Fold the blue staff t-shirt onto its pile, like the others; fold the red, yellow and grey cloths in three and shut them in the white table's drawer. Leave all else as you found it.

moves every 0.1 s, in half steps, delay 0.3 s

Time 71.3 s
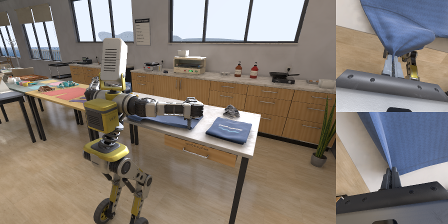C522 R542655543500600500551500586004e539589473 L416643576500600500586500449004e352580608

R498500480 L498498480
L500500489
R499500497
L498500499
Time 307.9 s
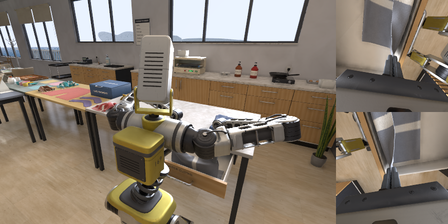C522 R564653438496600494551507586002e607575387 L510653470497600494450493414002e454577512

R510522519 L512522519497500501500
R510522519 L510522519497500503500
R510524519497500501500 L510524519
R512524519 L510524519497500501500
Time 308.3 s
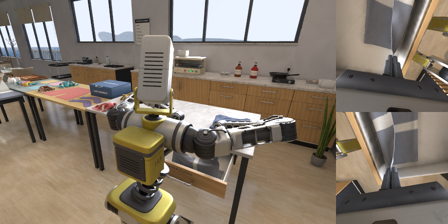C522 R567658442495599491550510586002e608578391 L513658474496600492450491414002e455581512

R510522519497500501500 L510522519
R510522519497500501500 L510522519497500501500
R510522519497500503500 L510524519497500501500
R510522519497500503500 L510522519497500501500
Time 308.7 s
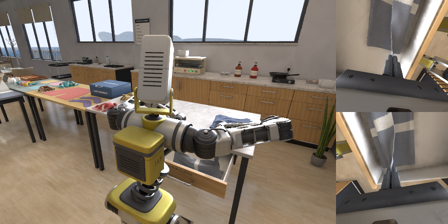C522 R569663447494599490550512586002e608580396 L515663478494599490450488414002e457585512

R510522519497500501500 L510522519495500502500
R510522519496500501500 L510522519
R510524519 L510522519497500501500
R510524519497500501500 L510524519497500501500
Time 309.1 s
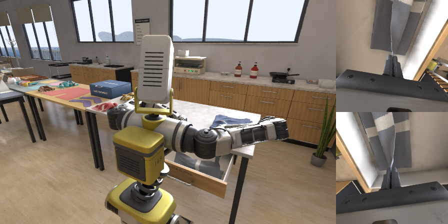C522 R571668451492599488550515585002e607583400 L518668483493599488450486415002e458588512

R510524519497500503500 L510524519497500501500
R510524519497500503500 L511524517497500501500
R509524516497500501500 L509524516497500501500
R508522513 L508524513497500501500
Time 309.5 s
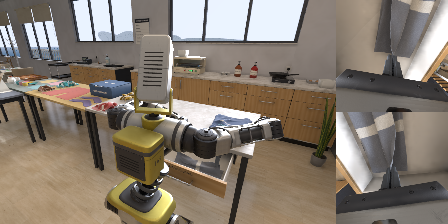C522 R574673455492599485550517585002e606585405 L520673487491599485450483415002e460592511

R506520513497500501500 L506520513497500501500
R505516510 L505516510
R504512506 L504512508
R503506503 L503506503
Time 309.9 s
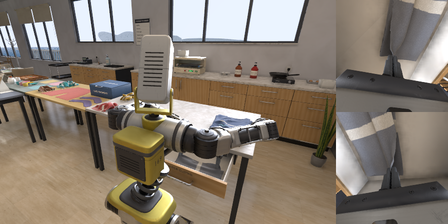C522 R576679458490598483550520585002e604589410 L522679490490598483451480415002e462597510

hold
L500500500499500502500
hold
hold
